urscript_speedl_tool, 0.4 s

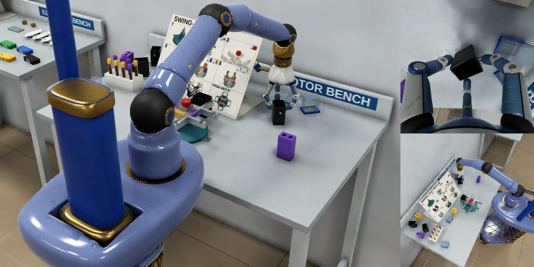R 271 869 1581, 0 100 1, 86 0 51, 61, tips 0 -38 146, 34 19 147, -33 19 147. Base. Camera 943, 0 53 85, 100 1 0

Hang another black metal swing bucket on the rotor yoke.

speedl(in_tool([0.000, 0.000, 0.000, 0.00, 0.00, 0.00]), a=5)
rq_move(165)
set_thumb([0.000, 0.014, 0.000])
set_index([0.002, 0.000, 0.000])
set_middle([0.012, -0.006, 0.000])
set_base([0.000, 0.000, 0.000])
